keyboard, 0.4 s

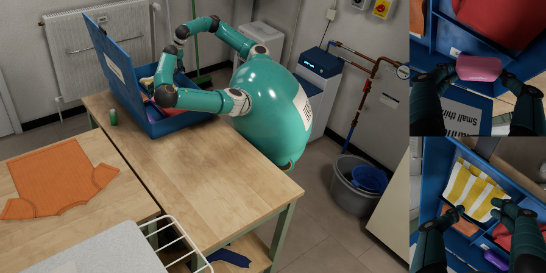R -147 993 1738, -29 95 11, 89 31 -35, 47, tips 0 -33 146, 12 31 147, -12 31 147. L -176 995 1451, -23 96 -18, 85 11 -51, 69, tips 0 45 145, 12 -41 147, -12 -42 147. Base. Camera 1925, 3 64 77, 100 -4 0

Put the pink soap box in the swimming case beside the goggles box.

L> a11 f20 w14 k6 e12 j2 x15
